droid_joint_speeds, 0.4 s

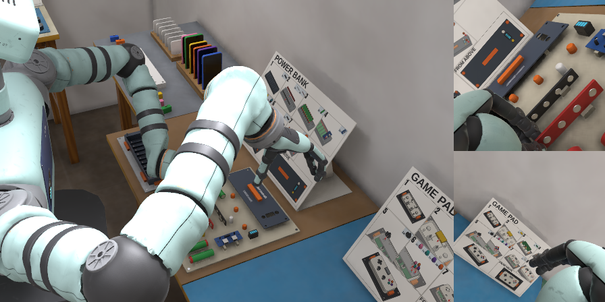R joints 112 80 -77 110 -120 95 -152, 478 -223 489, 0 0 -100, 100 0 0, 81, tips 13 -10 103, 18 89 104, 3 89 105. L joints 63 53 -102 111 38 -79 138, 417 204 19, 0 0 -100, -98 -21 0, 0, tips 13 -34 104, 18 -44 105, 3 -45 105. Torso joints 314. Base. Camera 218 -818 1064, 20 75 -63, 97 -24 2

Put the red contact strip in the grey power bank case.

[0.00, 0.00, 0.00, 0.01, 0.00, 0.00, 0.01, 0.00, 0.000, 0.000, 0.000, 0.000, 0.000, 0.000, 0.000, 0.000, 0.000, 0.15, 0.50, -0.06, 0.41, 0.00, 0.11, -0.10, 1.00, 0.000, 0.000, 0.000, 0.000, 0.000, 0.000, 0.000, 0.000, 0.000, 0.001, 0.000, 0.000, 0.000]
